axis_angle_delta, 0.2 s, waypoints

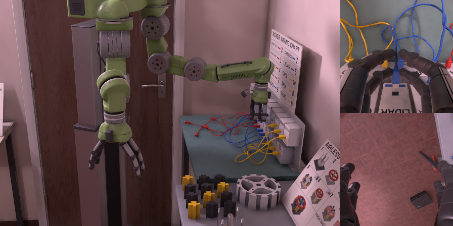R 296 -618 297, 0 0 -100, 100 7 0, 126, tips 18 -74 147, 18 74 147, -18 74 147, -18 -74 147. L 567 267 158, -3 0 -100, -43 90 1, 4, tips 19 10 146, 18 -10 147, -18 -13 147, -18 13 147. Base. Camera 847 -1629 918, -33 87 -37, 93 36 1

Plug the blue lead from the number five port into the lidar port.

right position: 0.0 0.0 0.0
left position: 0.8 0.4 0.1; rotation: -0.06 1.00 -0.01 0.8; gripper: 0.4; thumb: 0.0 0.0 0.0; index: 0.0 0.0 0.0; middle: 0.0 3.6 -2.3; ring: 0.0 -3.6 -2.3
base: 0.0 0.0 0.0
